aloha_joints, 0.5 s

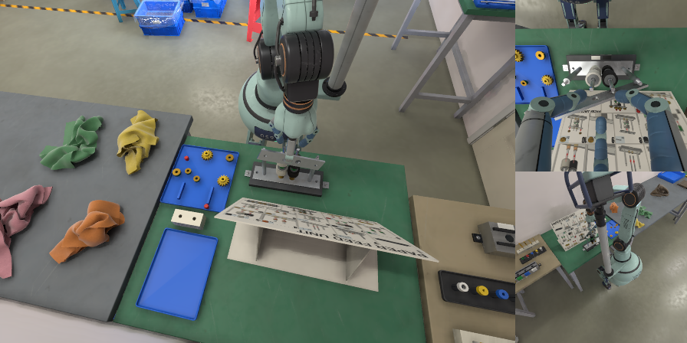R joints -17 -16 126 -3 59 -41, 273 79 981, 0 1 -100, 51 86 1, 48, tips 0 -32 146, 27 17 146, -28 16 146. Torso joints 155. Base. Camera 626 71 1484, -47 -11 -88, -18 98 -3
[-0.290, -0.282, 2.202, -0.058, 1.029, -0.724, 0.34, 0.000, -0.032, 0.146, 0.027, 0.017, 0.146, -0.028, 0.016, 0.146, 0.155, 0.000, 0.000, 0.000]

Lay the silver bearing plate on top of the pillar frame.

[-0.259, -0.330, 2.277, -0.009, 0.991, -0.779, 0.36, 0.000, -0.033, 0.146, 0.029, 0.017, 0.146, -0.029, 0.017, 0.146, 0.155, 0.000, 0.000, 0.000]
